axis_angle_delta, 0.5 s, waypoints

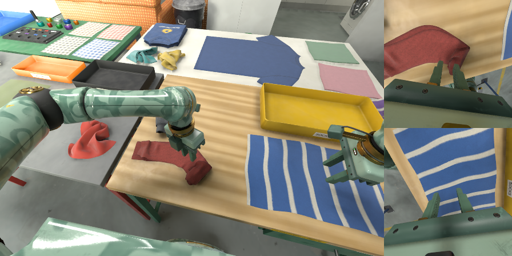R 377 -334 972, 5 7 -100, 99 -12 4, 40. L 382 67 931, -8 -14 -99, -49 -86 16, 24. Base. Head 10 52. Camera 128 13 1405, 61 11 -79, 17 -99 0

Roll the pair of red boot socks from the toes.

right position: 0.0 0.0 0.0
left position: -2.0 -3.6 0.0; rotation: 0.86 -0.50 -0.01 23.3
base: 0.0 0.0 0.0
